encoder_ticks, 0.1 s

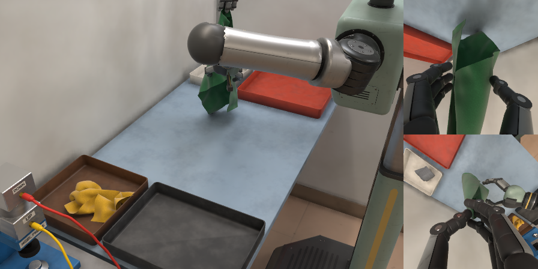R joints 145 11 -133 81 -73 56 22, 564 -128 470, 1 0 -100, -60 80 -1, 0, tips 0 -6 143, 23 -3 144, 0 10 148, -23 -2 144. L joints 105 34 -116 120 -24 -16 19, 536 -52 251, 39 -63 -67, 85 52 0, 70, tips 0 46 145, 23 -43 146, 0 -41 147, -23 -43 147. Torso joints 781. Base. Camera -25 1227 933, 37 -74 -56, -89 -45 0
3693,2170,540,2973,1216,2683,2293,0,0,-6,143,23,-3,144,0,10,148,-23,-2,144,3246,2433,730,3410,1770,1861,2265,70,0,46,145,23,-43,146,0,-41,147,-23,-43,147,781,0,0,2048

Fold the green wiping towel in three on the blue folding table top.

3693,2170,540,2973,1216,2683,2293,0,0,0,140,23,-2,144,0,-1,144,-23,-2,144,3245,2433,730,3409,1770,1861,2265,64,0,44,145,23,-38,146,0,-36,147,-23,-38,147,781,0,0,2048
